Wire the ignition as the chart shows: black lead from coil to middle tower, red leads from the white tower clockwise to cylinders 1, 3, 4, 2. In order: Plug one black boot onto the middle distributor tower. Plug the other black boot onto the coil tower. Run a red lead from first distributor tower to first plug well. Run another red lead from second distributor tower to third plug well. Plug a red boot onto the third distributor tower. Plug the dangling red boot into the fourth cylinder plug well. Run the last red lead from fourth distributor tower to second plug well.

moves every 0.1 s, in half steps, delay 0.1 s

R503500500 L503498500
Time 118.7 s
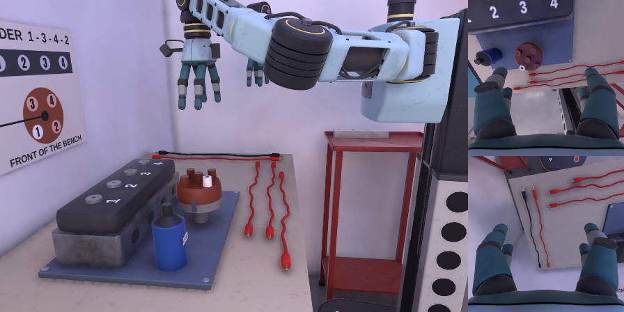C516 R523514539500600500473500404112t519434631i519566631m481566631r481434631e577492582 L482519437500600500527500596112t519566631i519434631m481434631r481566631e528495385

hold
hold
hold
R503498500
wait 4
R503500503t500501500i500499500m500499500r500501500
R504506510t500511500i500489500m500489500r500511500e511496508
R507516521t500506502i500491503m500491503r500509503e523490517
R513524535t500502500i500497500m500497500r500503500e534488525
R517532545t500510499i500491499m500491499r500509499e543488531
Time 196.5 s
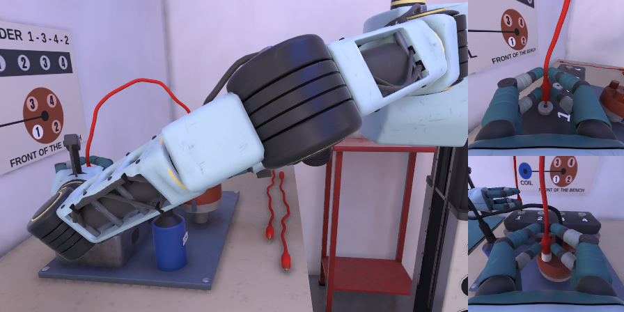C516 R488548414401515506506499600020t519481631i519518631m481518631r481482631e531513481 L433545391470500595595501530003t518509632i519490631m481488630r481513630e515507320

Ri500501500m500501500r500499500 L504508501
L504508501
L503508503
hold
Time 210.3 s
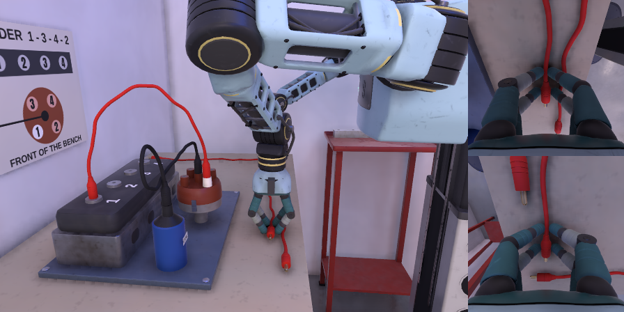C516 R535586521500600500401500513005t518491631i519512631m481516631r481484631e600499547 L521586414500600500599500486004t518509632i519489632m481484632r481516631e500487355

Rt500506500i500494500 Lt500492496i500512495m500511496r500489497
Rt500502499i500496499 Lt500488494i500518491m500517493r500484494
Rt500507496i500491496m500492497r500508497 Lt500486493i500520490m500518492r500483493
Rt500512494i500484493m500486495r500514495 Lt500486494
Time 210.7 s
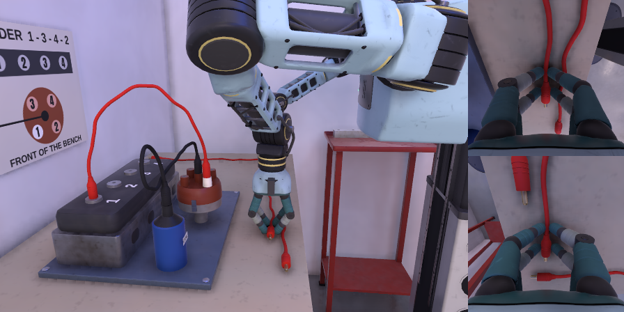C516 R535586521500600500401500513004t518492633i519512632m481516631r481484631e600499547 L521586414500600501599500486003t518509632i519489632m481486631r481514631e500488354

R500500497t500515493i500480491m500482493r500518493 L501502499
R500494497 L501498499
R500486497 L501488499
R499478496 L501474499
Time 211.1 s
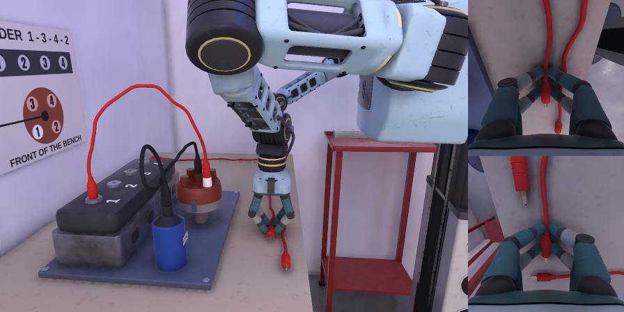C516 R535586521500600500401500513004t518492632i519511632m481514631r481486631e600499547 L521586414500600500599500486003t518509632i519490632m481486631r481514631e500488354

R500466492 L501458499
R500458489 L503448500
R498448482 L503436500e510458487
R494444475499502501500 L500428506503500500500
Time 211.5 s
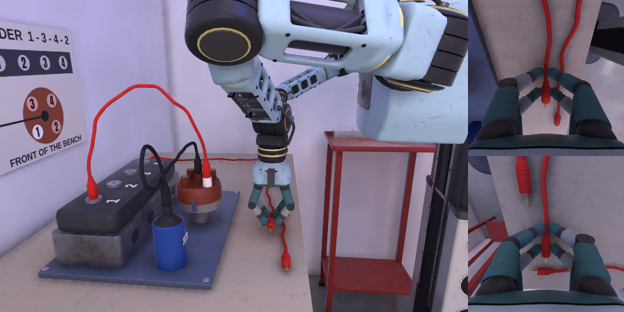C516 R535580520500600500401500513004t518492632i519511632m481514631r481486631e602498547 L521579414500600500599500486003t518509632i519489632m481486631r481514631e501483352

R485444466497504503500 L496432518514498500500
R480450458493506507500 L490442533525496500500
R464460454487508513500 L486458543537494500500
R451470452482512519500 L482468547544492501500
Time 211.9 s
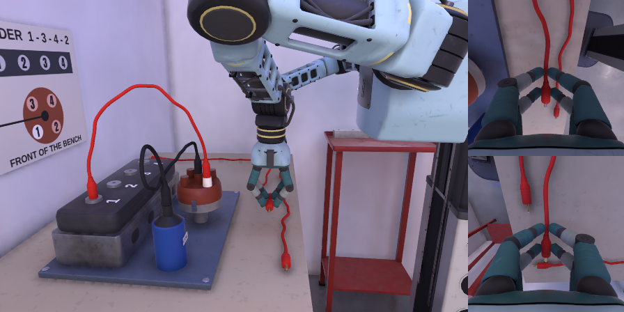C516 R532572515497600497401497515004t518492632i519511632m481514631r481486631e601497547 L520569419500599510599502488003t518509632i519489632m481486631r481514631e503479347

R443476453476516521500 L481474548548492499500
R440478453475518523500 L479472550550492501500
R441476451473518524500 L479466550551494502500
R440474450472518526500 L479460550551494502500
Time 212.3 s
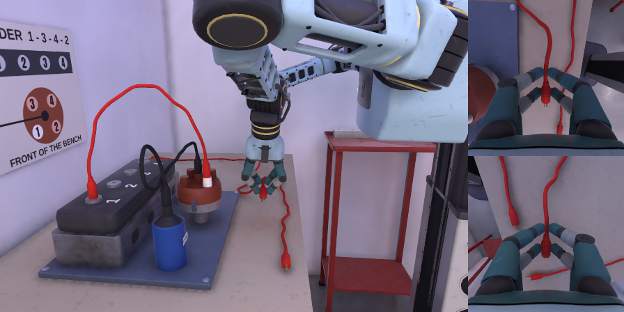C516 R523569508487598487403490524003t518492632i519511632m481514631r481486631e599496547 L517566426499595532600504492003t518509632i519489632m481486631r481514631e504481341

R439472448472518526500 L479456547551492502500
R439470448472518526500 L478454546551492502500
R439470448472516526500 L478450543550492504500
R441470448471516524500 L476448538550494504500
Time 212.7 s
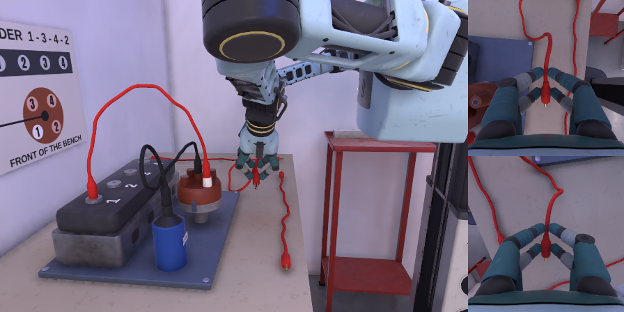C516 R512564499470592474409481536003t518492632i519511632m481514631r481486631e595496547 L513558435496581558600507498003t518509632i519489632m481486631r481514631e507486332

R441470451471516524500 L476444536551496502500
R440470450471516524500e475496497 L476442533551498502500e522528460
R440470450471516524500 L478436529551498502500
R440470450471516524500 L478432526551498502500
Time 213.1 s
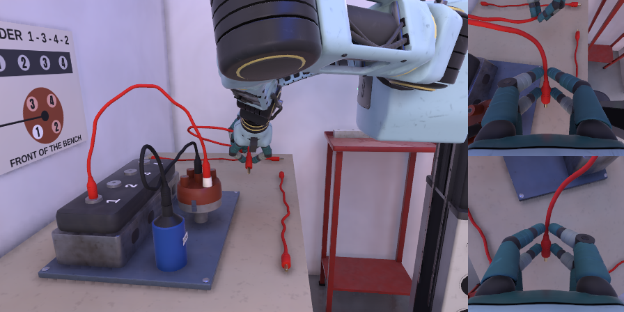C516 R503560493459584465414477546003t518492632i519511632m481514631r481486631e593497547 L509550441494566575600508501003t518509632i519489632m481486631r481514631e509490327

R441470451469516523500 L476426521551500499500
R443468453469514523500 L475422517551502499500
R443466453469514523500 L472416512551506499500
R444464454468512522500 L470408507549508498500
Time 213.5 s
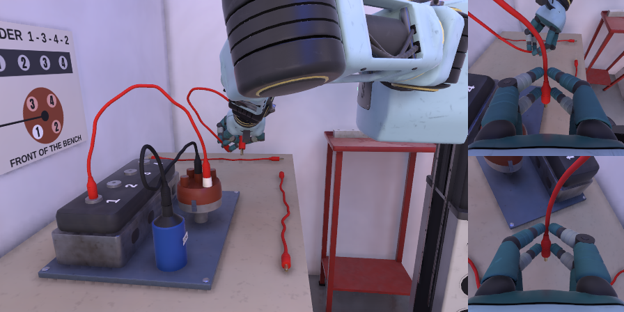C516 R494555485446572456421475557003t518492632i519511632m481514631r481486631e588497546 L506538445494544589600507503003t518509632i519489632m481486631r481514631e513493322

R443462455468512522500 L470402502547510498500e508440500
R444462457466510523500 L467396499542512497500
R444462460466510523500 L465396496538516495500
R443464461465510522500 L460398492532518495500
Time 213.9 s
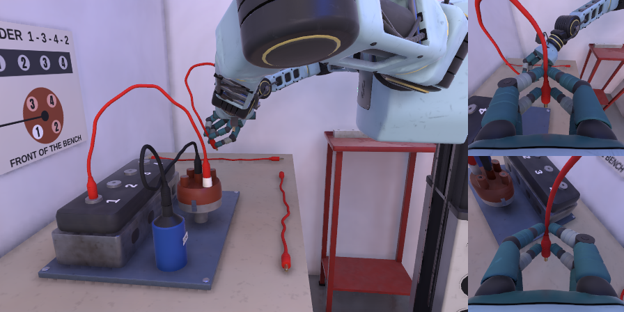C516 R483549477435555448429478566003t518492632i519511632m481514631r481486631e582498545 L500521445501519598600505498003t518509632i519489632m481486631r481514631e515483321

R443464464466508520500 L456398491530522495500e503442520
R443462467466508520500 L455400489525526494500e499460521
R444460465466506520500e455508484 L450404488520532494500e494480514
R444460465463504520500e447492479 L445412488513538496500e481462548
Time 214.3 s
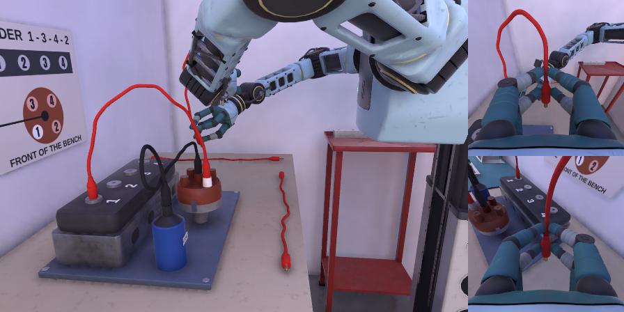C516 R474543472428538442433484573003t518492632i519511632m481514631r481486631e576501543 L493505444514504599599503486003t518509632i519489632m481486631r481514631e515475324

R444460468465504519500e446496478 L439428491508542497500
R446464472465502519500e450506477 L435444492504546499500
R449468475469500517500 L439464496503544497500
R454470475470500516500 L445480499501542499500
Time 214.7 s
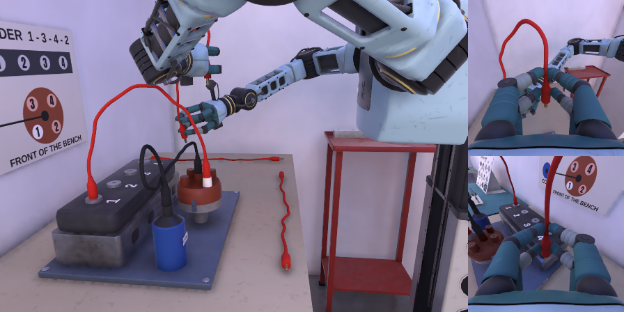C516 R466538468424522439436490576003t518492632i519511632m481514631r481487631e570500540 L485496442533501594594502467003t518509632i519489632m481487631r481514631e512471332

R462474476473500513500 L453494499501536499500
R469476481477500512500 L460500500501530499500
R476478485480500509500 L467502502500524497500
R481482487485498507500 L476502505499520499500
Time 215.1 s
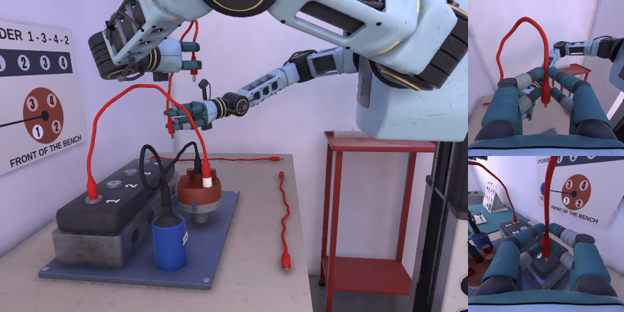C516 R459533464424507436436497576003t518492632i519511632m481514631r481487631e563503536 L476494442553501585585501447003t518509632i519490632m481487631r481514631e504472347

R486486492489500506500 L484502504499514499500
R490490493493500504500 L492502503500510500500
L496500501
R499496496497500503500
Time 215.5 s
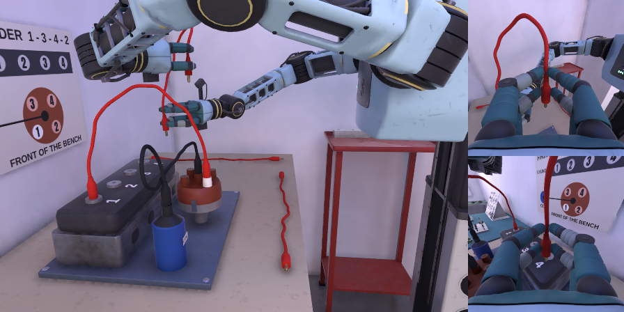C516 R456531463424501435435500576003t518492632i519511632m481514631r481487631e561503535 L474495443558501581581500442003t518509632i519490632m481487631r481514631e502475353

hold
hold
hold
hold
hold
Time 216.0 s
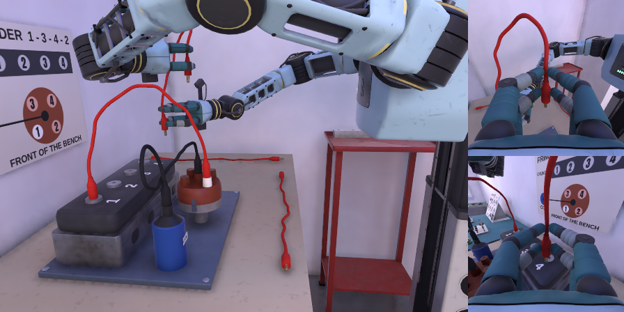C516 R456531463424500435435500576003t518492632i519511632m481514631r481487631e560504535 L474495443559501581581500441003t518509632i519490632m481487631r481514631e502475354

hold
hold
L504498499
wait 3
L503502497
L503506491
L501512482
L501520473
L501528462
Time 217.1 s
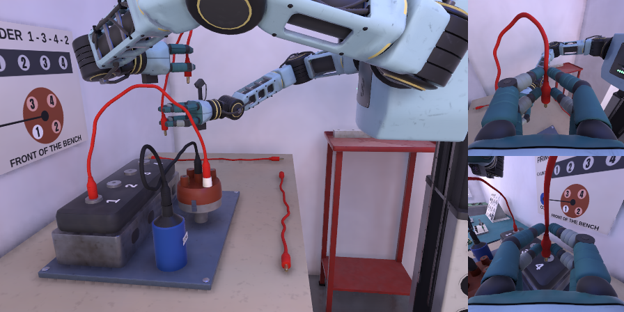C516 R456531463424500435435500576003t518492632i519511632m481514631r481487631e560504535 L474495442558501581581500442003t518509632i519490632m481487631r481514631e502475353

L501538453
L499544446
L498550442
L498552442
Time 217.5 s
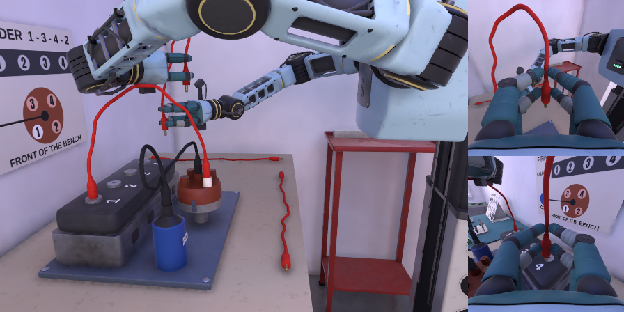C516 R456531463424500435435500576003t518492632i519511632m481514631r481487631e560504535 L473502434558501581581500442003t518509632i519490632m481487631r481514631e502478348

L498554442503500500500
L499556443
L498558445
L498558448
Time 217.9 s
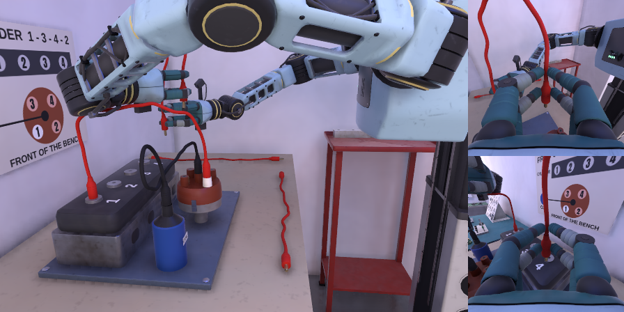C516 R456531463424500435435500576003t518492632i519511632m481514631r481487631e560504535 L473510426558500581581501442003t518509632i519490632m481487631r481514631e503482344

L499558452
L498550459
L500542466
L500530475
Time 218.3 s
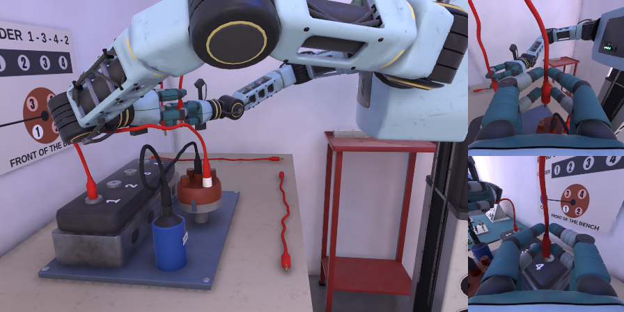C516 R456531463424500435435499576003t518492632i519511632m481514631r481487631e560504535 L472518419558500582582501442003t518509632i519490632m481487631r481514631e503486342

L500520483
hold
hold
hold
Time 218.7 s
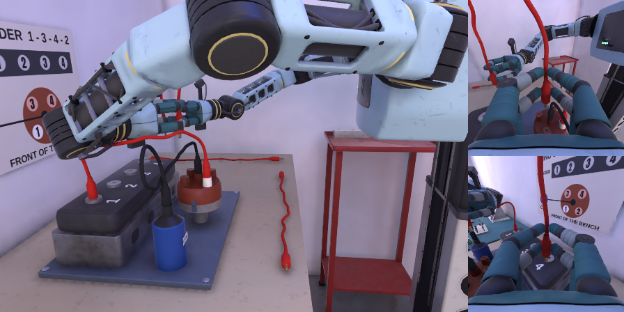C516 R456531463424500435435499576003t518492632i519511632m481514631r481487631e560504535 L471522415558499581581501442003t518509632i519490632m481487631r481514631e502488342

hold
L500504500
R503498500 L496510501
L490522504497500500500
L486534506
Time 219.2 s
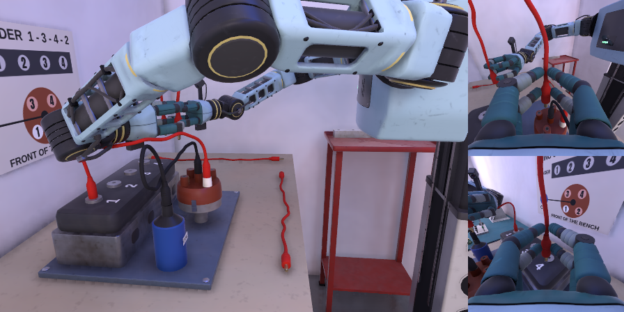C516 R456531463424500435435499576003t518492632i519511632m481514631r481487631e560504535 L471523415558500581581501442003t518509632i519490632m481487631r481514631e502489342

L486544506
L492552506
L501556504
L513558501
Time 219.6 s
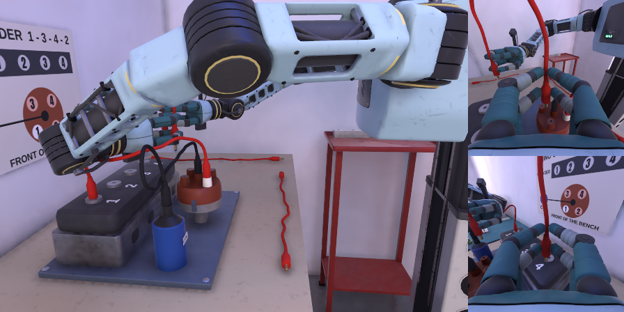C516 R456531463424500435435500576003t518492632i519511632m481514631r481487631e560504535 L468531416558500581581500442003t518509632i519490632m481487631r481514631e500495348

L520556500
L523550497
L518540498
L513528498
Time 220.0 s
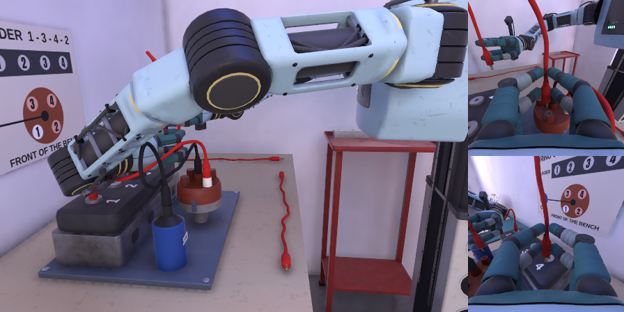C516 R456531463424500435435499576003t518492632i519511632m481514631r481487631e560504535 L471539416558500581581500442003t518509632i519490632m481487631r481514631e500498348

L508516500
hold
hold
hold
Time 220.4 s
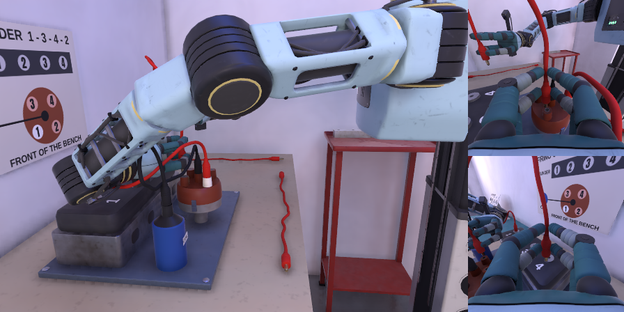C516 R456531463424500435435499576003t518492632i519511632m481514631r481487631e560504535 L472541416558500581581500442003t518509632i519490632m481487631r481514631e500500348

hold
L506500497
L507502496
hold
L506504497
L504506499
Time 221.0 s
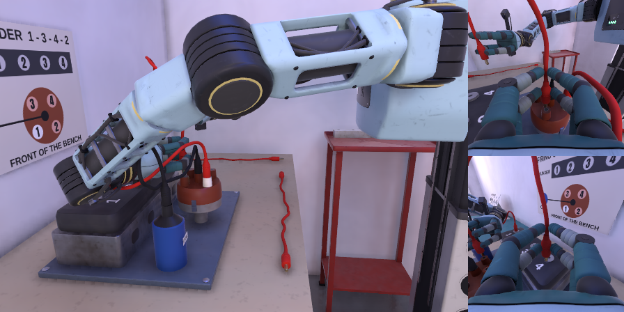C516 R456531463424500435435499576003t518492632i519511632m481514631r481487631e560504535 L472542416558501581581500442003t518509632i519490632m481487631r481514631e501500347

L504508499
L504508499
L504510499
Ri500481491 L503510500
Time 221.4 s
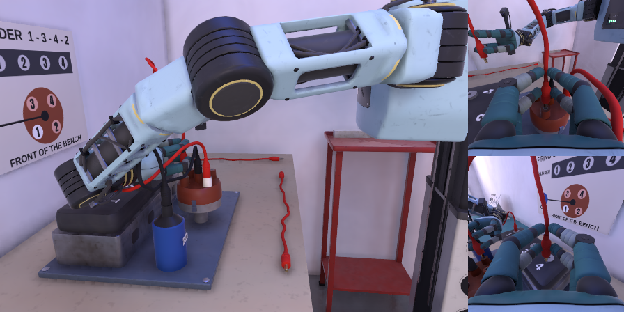C516 R456531463424500435435499576003t518492632i519511632m481514631r481487631e560504535 L472543416558501581581500442003t518509632i519490632m481487631r481514631e501501348

L503510500
hold
hold
hold
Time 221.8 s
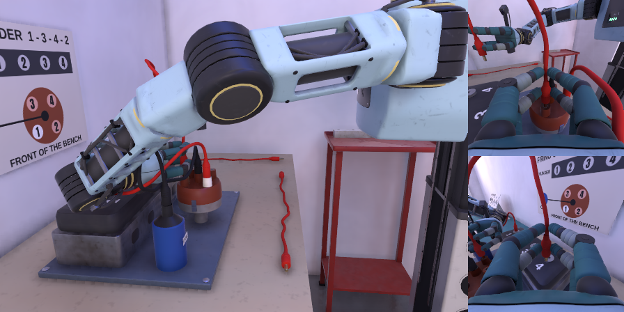C516 R456531463424500435435499576003t518492632i519511632m481514631r481487631e560504535 L472544416558500581581500442003t518509632i519490632m481487631r481514631e501502348

hold
hold
L503504500t500481490i500528485m500525488r500475488
L503508500t500475486i500535478m500532481r500468481
L504512499t500475485i500535477m500533480r500467480
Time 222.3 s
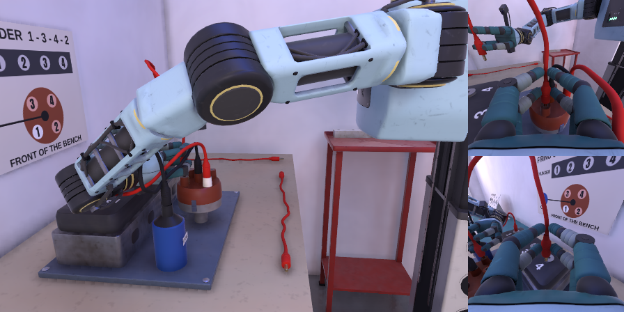C516 R456531463424500435435499576003t518492632i519511632m481514631r481487631e560504535 L472545416558500581581500442003t518509632i519490632m481487631r481513631e501502348

L504516499
L503518500
L503520500
L503522500
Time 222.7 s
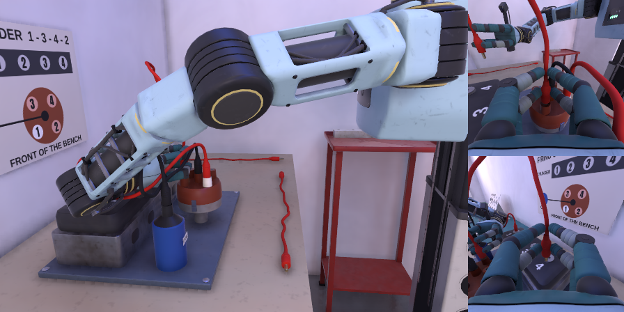C516 R456531463424500435435499576003t518492632i519511632m481514631r481487631e560504535 L472546416558500581581500442003t518509632i519490632m481487631r481513631e501504349

L503524500
L503526500
L501524501
L504520501
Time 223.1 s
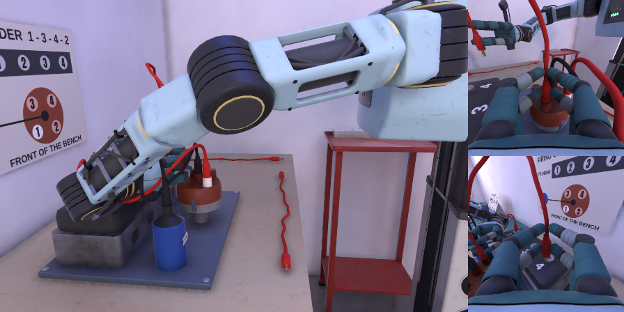C516 R457531463424500435435499576003t518492632i519511632m481514631r481487631e560504535 L472548415558500581581501442002t518509632i519490632m481487631r481513631e501506351

hold
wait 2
L504514501
L504510501
L506504500
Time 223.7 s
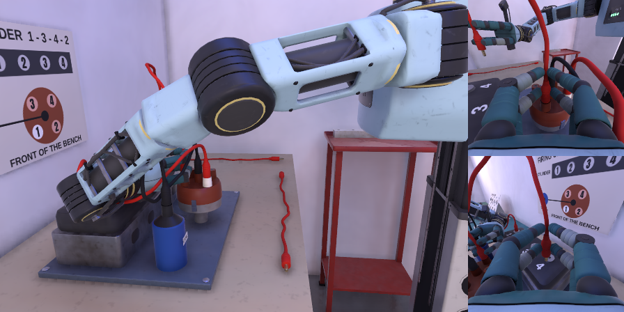C516 R457531463424500435435499576003t518492632i519511632m481514631r481487631e560504534 L472548415558499581581501442002t518509632i519490632m481487631r481513631e501506351

L506500500
L506498500
L506496500
L506496500
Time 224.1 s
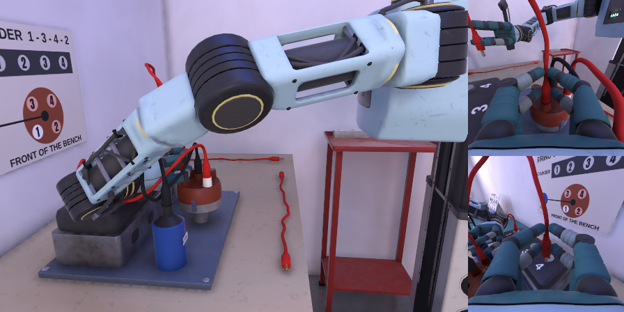C516 R456531463424500435435499576003t518492632i519511632m481514631r481487631e560504535 L472548415558500581581500442002t518509632i519490632m481487631r481513631e501505350

hold
hold
hold
R501500496 L504494501
R497500489 L504492501
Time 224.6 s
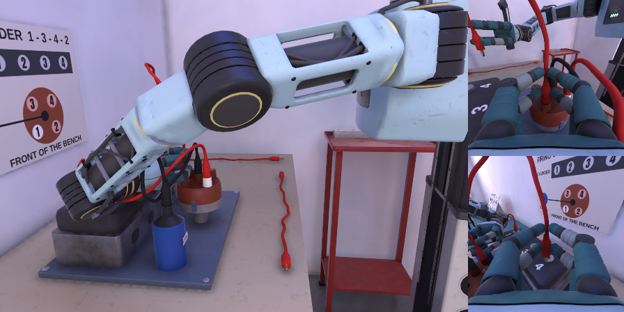C516 R456531463424500435435499576003t518492632i519511632m481514631r481487631e560504535 L472548415558500581581500442002t518509632i519490632m481487631r481513631e501504349

R490502476
R483502463
R475504451 L504494501t500482489i500527484m500526486r500475486
R470506440 L504496501t500496496i500509495m500510496r500490496
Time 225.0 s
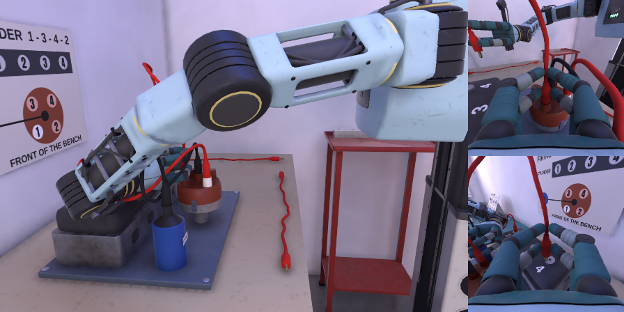C516 R454531460424500435435500576003t518492632i519511632m481514631r481487631e558505533 L472547415558501581581500442002t518509632i519490632m481487631r481513631e501504349

R467512434 L504498501t500510499i500491499m500494500r500506500
R465516430499500499500 Lt500511500i500488500m500492500r500508500
R465522432e447522443 L500498494t500512500i500486500m500491500r500508500
R465526432 L493500485t500509500i500493500m500495500r500505500e496510513
